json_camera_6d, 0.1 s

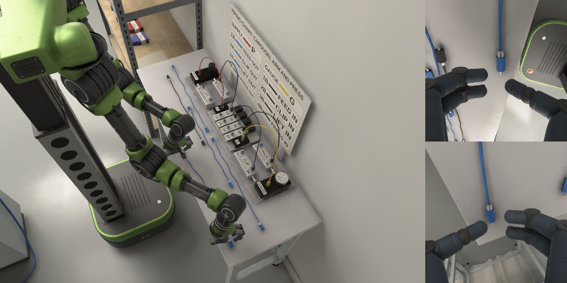R 69 380 1261, 30 58 75, 91 -40 -5, 21, tips 0 -19 129, 12 18 131, -12 19 131. L -145 37 1481, 15 28 95, -86 51 -2, 21, tips 0 19 129, 12 -18 131, -12 -18 131. Base. Camera 2105, 0 -54 -84
{"right": {"position": [0.069, 0.380, 1.261], "rotation": [-0.274, -0.705, 0.654, 0.914, -0.403, -0.052], "gripper": 0.021, "thumb": [0.000, -0.019, 0.129], "index": [0.012, 0.018, 0.131], "middle": [-0.012, 0.019, 0.131]}, "left": {"position": [-0.145, 0.037, 1.481], "rotation": [0.484, 0.815, -0.319, -0.863, 0.505, -0.017], "gripper": 0.021, "thumb": [0.000, 0.019, 0.129], "index": [0.012, -0.018, 0.131], "middle": [-0.012, -0.018, 0.131]}, "base": [0.000, 0.000, 0.000]}

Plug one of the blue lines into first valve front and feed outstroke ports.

{"right": {"position": [0.070, 0.385, 1.265], "rotation": [-0.280, -0.700, 0.657, 0.922, -0.386, -0.017], "gripper": 0.020, "thumb": [0.000, -0.018, 0.129], "index": [0.012, 0.017, 0.131], "middle": [-0.012, 0.018, 0.131]}, "left": {"position": [-0.142, 0.042, 1.485], "rotation": [0.514, 0.801, -0.306, -0.852, 0.519, -0.072], "gripper": 0.019, "thumb": [0.000, 0.018, 0.128], "index": [0.012, -0.016, 0.130], "middle": [-0.012, -0.017, 0.130]}, "base": [0.000, 0.000, 0.000]}
